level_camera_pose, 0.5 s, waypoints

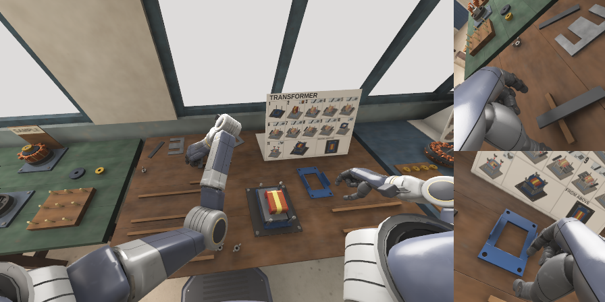R 410 498 245, -18 98 -1, -8 -1 100, 24, tips 15 20 124, 15 74 125, 6 43 74, -10 41 66, -21 39 59. L -121 527 391, -5 100 0, 100 5 6, 59, tips 15 4 125, 15 -97 125, 6 -43 74, -10 -40 66, -21 -39 60. Base. Camera 1385, 0 76 65, 100 0 0
R603624311482598499492499600024t500500500i500500500m500500500r500500500l500500500 L470632348495600500600505506059t500500500i500500500m500500500r500500500l500500500 B500500500

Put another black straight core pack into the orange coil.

Rt499500500 L470635348495600500600505507024t500475500i500525500m500500499
